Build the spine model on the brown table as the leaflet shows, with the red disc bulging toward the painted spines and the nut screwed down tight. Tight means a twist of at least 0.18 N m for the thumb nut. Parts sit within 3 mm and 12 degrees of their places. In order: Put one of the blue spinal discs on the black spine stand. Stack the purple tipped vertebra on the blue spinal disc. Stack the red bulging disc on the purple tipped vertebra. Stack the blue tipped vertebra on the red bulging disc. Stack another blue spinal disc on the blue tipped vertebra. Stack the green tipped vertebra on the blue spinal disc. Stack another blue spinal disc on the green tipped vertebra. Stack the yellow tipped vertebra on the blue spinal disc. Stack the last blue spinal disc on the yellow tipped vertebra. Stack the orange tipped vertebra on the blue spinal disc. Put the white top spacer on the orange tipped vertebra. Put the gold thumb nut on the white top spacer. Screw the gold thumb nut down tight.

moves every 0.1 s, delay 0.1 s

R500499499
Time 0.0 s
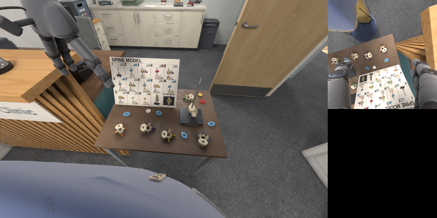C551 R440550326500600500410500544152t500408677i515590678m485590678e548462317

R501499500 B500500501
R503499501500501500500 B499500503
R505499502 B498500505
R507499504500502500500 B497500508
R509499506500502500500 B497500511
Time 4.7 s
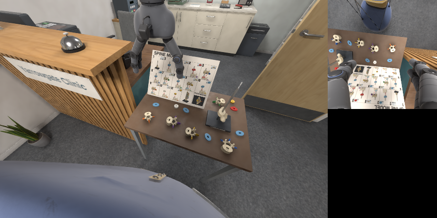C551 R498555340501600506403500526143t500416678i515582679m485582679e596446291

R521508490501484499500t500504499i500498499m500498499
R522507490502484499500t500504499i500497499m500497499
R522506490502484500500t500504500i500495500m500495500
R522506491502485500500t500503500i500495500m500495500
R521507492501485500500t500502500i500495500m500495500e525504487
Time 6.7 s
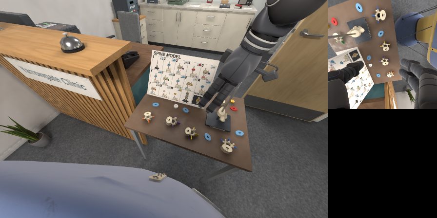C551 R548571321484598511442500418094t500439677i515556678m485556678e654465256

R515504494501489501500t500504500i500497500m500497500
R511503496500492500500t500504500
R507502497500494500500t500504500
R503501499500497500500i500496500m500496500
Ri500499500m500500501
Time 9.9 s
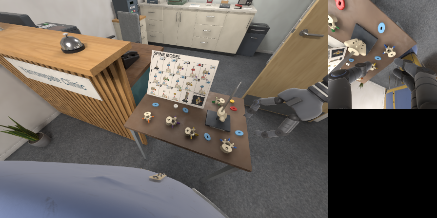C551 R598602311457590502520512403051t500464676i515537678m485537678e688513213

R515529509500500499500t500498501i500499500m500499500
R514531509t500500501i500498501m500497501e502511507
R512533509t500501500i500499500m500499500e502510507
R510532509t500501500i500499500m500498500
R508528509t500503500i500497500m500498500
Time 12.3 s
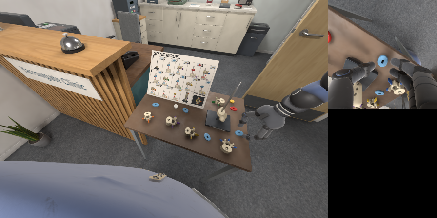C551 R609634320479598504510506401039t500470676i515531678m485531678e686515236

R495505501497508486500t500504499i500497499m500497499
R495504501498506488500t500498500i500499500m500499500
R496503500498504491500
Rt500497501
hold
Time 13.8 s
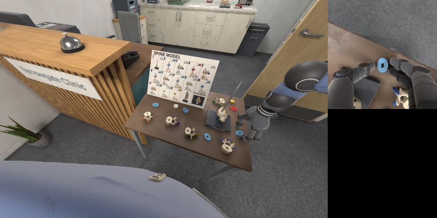C551 R607638321500600500499500400038t500469677i515529678m485529678e679509254

R499501500
R499501500
R499499500
Ri500501500
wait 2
Rm500501500
hold
Rt500505500i500496500m500496500
hold
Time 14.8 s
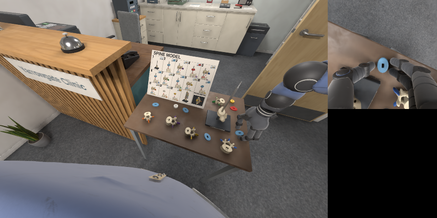C551 R607638321500600500499500400037t500470677i515529678m485529678e680510254

Rt500505500i500496500
Rt500505500i500496500m500496500
Rt500505500i500496500m500496500
R499499499499500500500t500505500i500496500m500496500
Rt500500499i500496500m500501500
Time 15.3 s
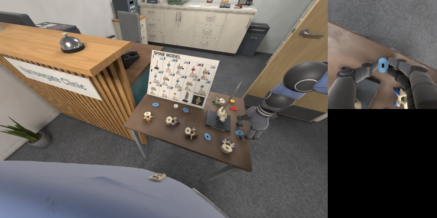C551 R607638321500600500499500400024t500476677i515523678m485524678e680510254

Rt500502499i500499500m500499500
Rt500505498i500498499m500497499
Rt500506499i500498499m500496499
Ri500497499
hold
Rm500496499
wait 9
R499496500
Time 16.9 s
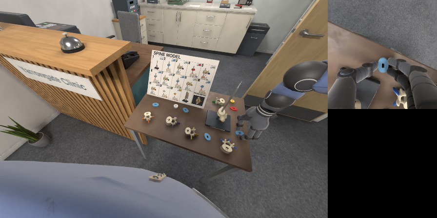C551 R607638321500600500499500400023t500477677i515523678m485523678e680510254

R499494500
R499492500
R499492499t500504499i500497499m500497499
R499492499t500503499i500497499m500497499
R499492500t500504499i500497500m500497500
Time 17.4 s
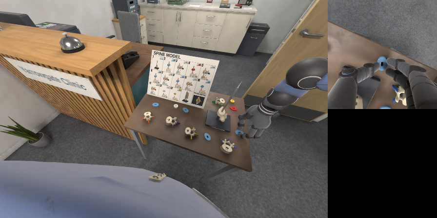C551 R607635320500600499499499400014t500483675i515519677m485519677e679508253

R499493500t500502501i500498501m500498501
Rm500498502
Rt500501502i500497501m500497501
Rt500503501i500496501m500496501
Rt500504500i500496500m500494500
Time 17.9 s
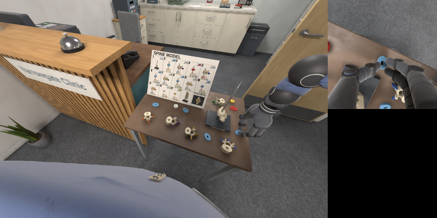C551 R607634321500600499499499400007t500486677i515516678m485515678e679507252

Rt500505500i500495500m500494500
R499497500t500491500i500506500m500507500
R499494500t500489500
R499492500
R499492500
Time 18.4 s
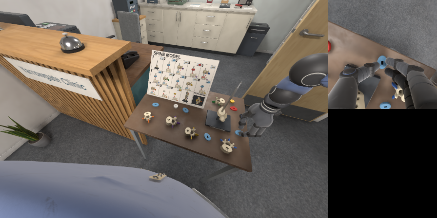C551 R607632321500600499499499400018t500479677i515519678m485520679e679506252

R498494500
hold
R499498499m500500499
hold
hold
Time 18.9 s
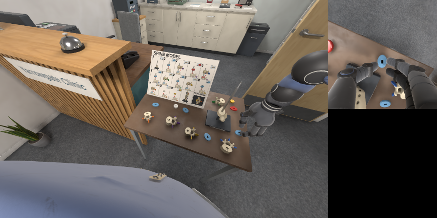C551 R607631321500600499499499400020t500478677i515520678m485520678e679506251

hold
Ri500501500
Rt500490504i500510503m500510504
Rt500472507i500531506m500533507
Rt500445504i500555503m500549504
Rt500443496i500556497m500557496
Ri500538494m500540493
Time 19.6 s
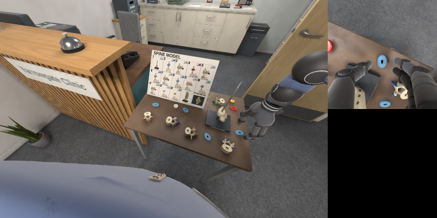C551 R607631321500600499499499400120t500427683i515571684m485568684e679506251

Rt500481494i500520494
Rt500492497i500508497
Rm500503499
Rt500504500i500497500m500496500
Rt500513500i500488500m500488500
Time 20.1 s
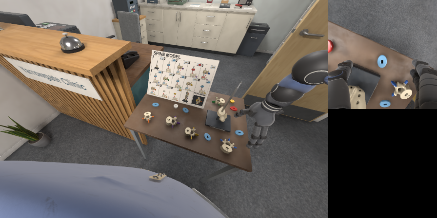C551 R607631321500600499499499400152t500408676i515590678m485590678e679506251

Ri500488500m500488500
Rt500510499i500490499m500489499
Rt500507500i500490500m500489500
Rt500506500i500489500m500488500
Rt500506500i500488500m500488500
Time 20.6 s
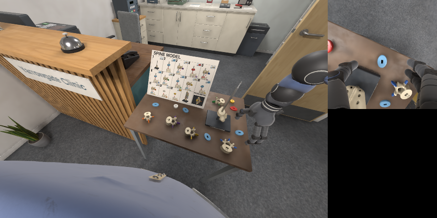C551 R607631321500600499499499400124t500425677i515572678m485571678e679506251

Rt500506500i500489500m500488500
Rt500507500i500489500m500488500
Rt500508500i500488500m500488500
Rt500509500i500488500m500488499
Rt500509500i500488496m500488493
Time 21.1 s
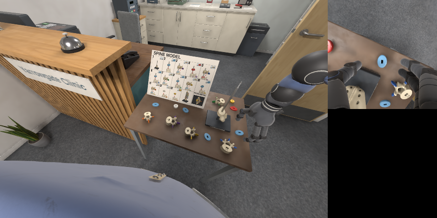C551 R607631321500600499499499400095t500436677i515554678m485552678e679506251

Rt500509500i500488491m500488488
Rt500510500i500487484m500487484
Rt500509500i500488486m500489489
Rt500511492i500491491m500497494
Rt500512487i500497497m500498498
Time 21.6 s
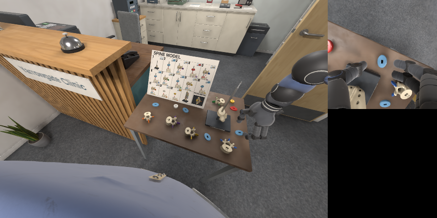C551 R607631321500600499499499400060t500450677i515533662m485532661e679506251

Rt500512484i500497499m500498499
Rt500512489
Rt500508499i500496499m500496499
Rt500496504i500499500m500499500
Rt500499498
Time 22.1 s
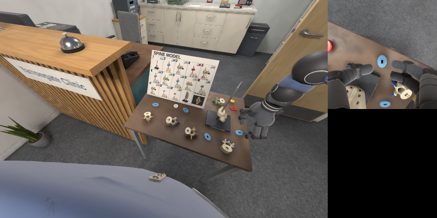C551 R607631321500600499499499400039t500467663i515528660m485529659e679506251

Rt500501496
Ri500501500
Rt500503499
hold
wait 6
R498503500
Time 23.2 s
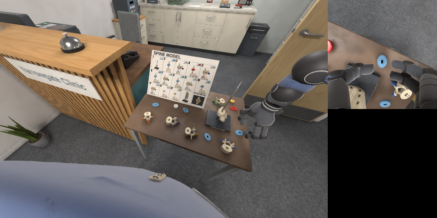C551 R607631321500600499499499400038t500469659i515529660m485529660e679506251

R498507500
R499511501
R499514501
R499516500
R499516500e502510504
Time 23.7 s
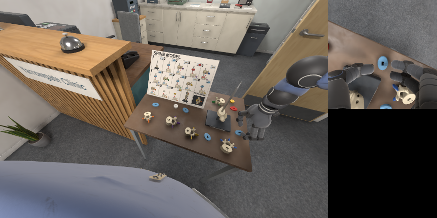C551 R607638321500600499499499400038t500469659i515529660m485529660e680510254

R499512500
R499507499
R499503499
hold
hold
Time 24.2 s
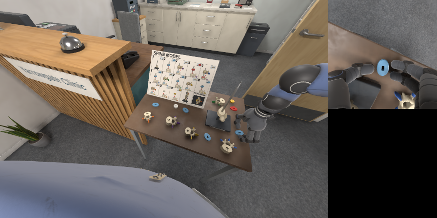C551 R607642321500600499499499400038t500469659i515529660m485529660e680512256

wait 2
R498499500
R498500499
R499500499
R499500500
R499500500
hold
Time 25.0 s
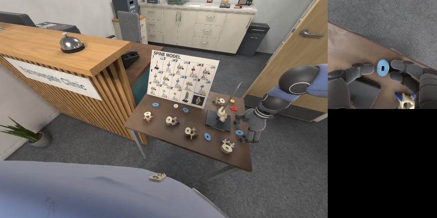C551 R607643321500600499499499400038t500469659i515529660m485529660e680513256

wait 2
Rt500505500i500495500m500495500
hold
Ri500495500
Rt500503500i500495500m500495500
Ri500495500
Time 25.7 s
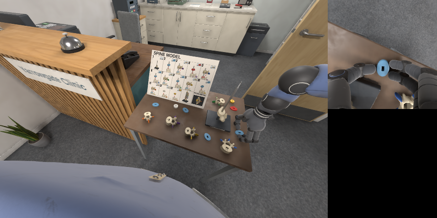C551 R607643321500600499499499400028t500474659i515524660m485525660e680513256

Rt500503500i500495500m500495500
Rt500499499i500500501m500500501
Rt500501498i500500499m500499499
R499500500t500502498i500499499
hold
Rt500503500i500497499m500497499
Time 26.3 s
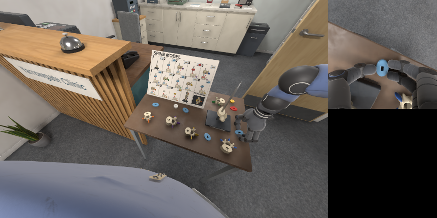C551 R607643321500600500499500400024t500475658i515521660m485522660e680513256

hold
hold
R499500499
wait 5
R499499499
hold
R499500500
hold
hold
R499498500
R499497500
R498495499
R498493499
R499492499
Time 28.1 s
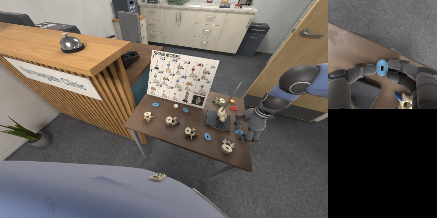C551 R607642321500600500499500400023t500475659i515521660m485521660e680512255

R499491499
R498490500
R499491500
R499495500
hold
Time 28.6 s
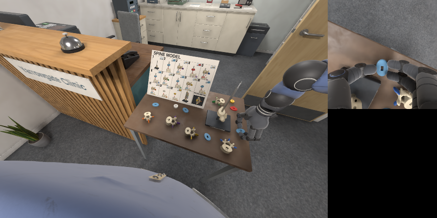C551 R607638321500600500499500400023t500475659i515520660m485521660e680510254

hold
R499494500500498500500
R499488500500496500500
R499483500500494500500
R498478500500492500500e498488492
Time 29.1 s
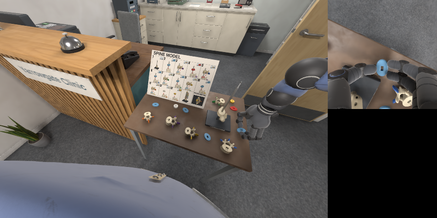C551 R607635321500600499504499400023t500475659i515520660m485521660e679508253

R499473500500490500500e498484489
R500468500500488500500e498483487
R500466500500487500500
R499467500500487500500
R498467500500488500500
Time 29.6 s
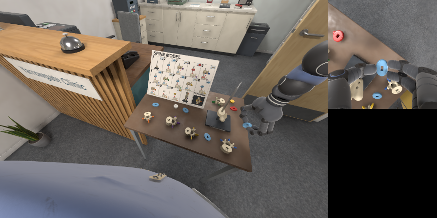C551 R608619321500600500525500403023t500475659i515520660m485521660e678499246

R497467501500488500500e495483490
R497467501499488500500e494482491
R497466501499487500500e490475490
R497467501500487500500e486469488
R496466501500488499500e488473489
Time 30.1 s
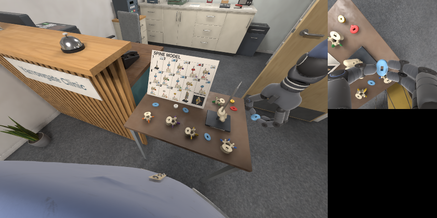C551 R607601322500600500547500412023t500475659i515520660m485521660e673485241

R496466500500488500500e492483489
R497467500499488500500e494486489
R496467501499489500500e493486492
R493467503500489500500e487477492
R491468505500490500500e481469492
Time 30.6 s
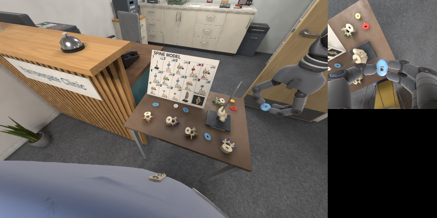C551 R605582323500600500567500426023t500475659i515520660m485521660e667473235

R489469505500491500500e482474495
R489469507500491500500
R489470508500491500500
R486473510499490500500
R481476512499488500500
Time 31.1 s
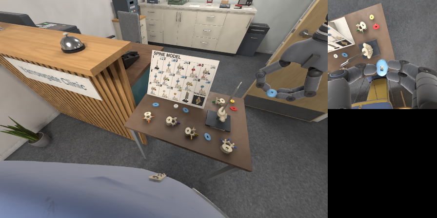C551 R599566327500600500580500439023t500475659i515520660m485521660e658462236

R477485515500487500500e486489514
R475495518501488501500e489494517
R474502519502489502500e494500519
R475505518502491503500e498504518
R479507516502493504500e502508515
